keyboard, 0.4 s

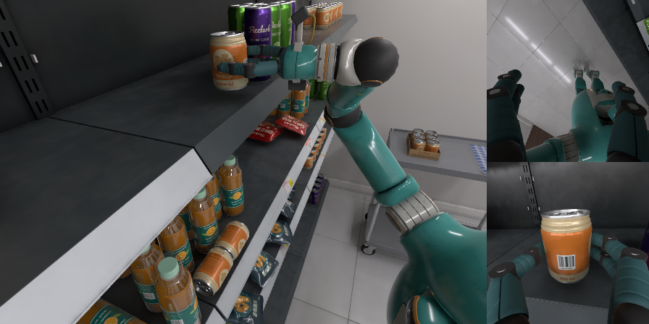R -23 108 505, -96 1 27, 27 1 96, 59, tips 0 -39 145, 12 37 147, -12 37 147. L 235 434 -47, 0 100 0, -34 0 94, 126, tips 0 75 145, 12 -74 147, -12 -74 147. Camera 578, -3 54 84, 100 5 0

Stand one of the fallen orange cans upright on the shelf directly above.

R> a51 f11 w14 x15
